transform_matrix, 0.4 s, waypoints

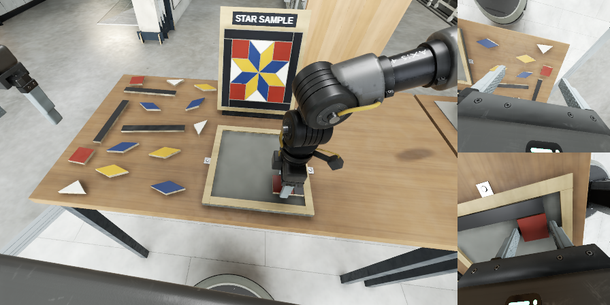R 424 -98 32, 0 0 -100, -100 -2 0, 62. L 364 432 262, 0 0 -100, 0 100 0, 110. Base. Head 8 52. Camera 125 11 522, 61 9 -79, 14 -99 0
right matrix: 0.024 -1.000 -0.001 0.424 -1.000 -0.024 -0.004 -0.098 0.004 0.001 -1.000 0.032; gripper: 0.062
left matrix: -1.000 -0.001 0.000 0.364 -0.001 1.000 0.000 0.432 0.000 0.000 -1.000 0.262; gripper: 0.110
base: 0.000 0.000 0.000
head: 0.140 0.907

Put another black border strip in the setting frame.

right matrix: 0.050 -0.999 -0.001 0.423 -0.999 -0.050 -0.003 -0.103 0.003 0.001 -1.000 0.066
